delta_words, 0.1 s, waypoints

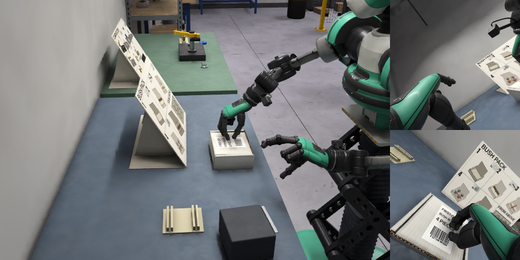R 122 649 1191, -5 100 -1, -100 -6 -6, 8, tips 15 35 124, 24 58 126, 6 58 125, -10 40 66, -21 39 60. L 220 577 917, -86 50 7, 50 87 -4, 96, tips 15 12 123, 24 -104 125, 6 -106 126, -10 -40 66, -22 -39 60. Base. Camera 717, 0 47 89, 100 1 0

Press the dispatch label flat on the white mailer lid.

R left 1 up 5 near 2 tipaway 0 open 1t500500500i500500500m500500500r500500499l500500500 L left 1t500500500i500498500m500500500r500500500l500500500 B500500500
